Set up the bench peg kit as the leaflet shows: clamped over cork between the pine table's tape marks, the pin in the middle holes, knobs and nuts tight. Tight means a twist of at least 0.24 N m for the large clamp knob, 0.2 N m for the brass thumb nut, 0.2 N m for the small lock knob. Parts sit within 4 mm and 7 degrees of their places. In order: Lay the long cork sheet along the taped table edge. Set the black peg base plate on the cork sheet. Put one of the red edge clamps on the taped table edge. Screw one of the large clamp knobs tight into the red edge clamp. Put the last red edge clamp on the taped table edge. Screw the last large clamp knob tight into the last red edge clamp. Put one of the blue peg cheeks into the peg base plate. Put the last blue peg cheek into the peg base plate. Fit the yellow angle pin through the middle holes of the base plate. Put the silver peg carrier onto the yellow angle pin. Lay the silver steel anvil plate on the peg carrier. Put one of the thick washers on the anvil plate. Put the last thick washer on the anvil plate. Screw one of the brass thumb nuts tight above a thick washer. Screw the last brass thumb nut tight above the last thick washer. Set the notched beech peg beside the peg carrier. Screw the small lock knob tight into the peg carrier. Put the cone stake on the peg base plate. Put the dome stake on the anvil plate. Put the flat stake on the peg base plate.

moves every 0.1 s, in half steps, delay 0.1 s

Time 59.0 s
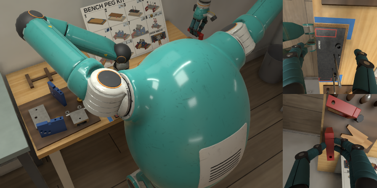C549 R574702530500600501428501431016t500483645i512516646m488516647e633624487 L486716433500600500448500585126t500575645i512426647m488426647e420623421

R500434500
R500464500
hold
hold
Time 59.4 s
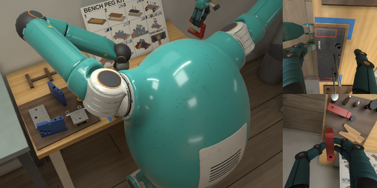C549 R574688530500600501428501430016t500483645i512516646m488516647e634620485 L486716432500600500448500585126t500575645i512426647m488426647e420623421

hold
B499500500
B492500500
B479499500
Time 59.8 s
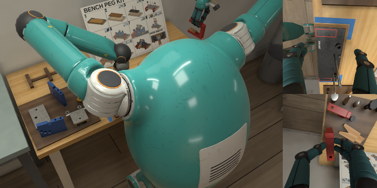C549 R574688530500600501428501430016t500483645i512516646m488516647e634620485 L486716432500600500448500585126t500575645i512426647m488426647e420623421

B465498500
B452498500
B444498501
B442497501
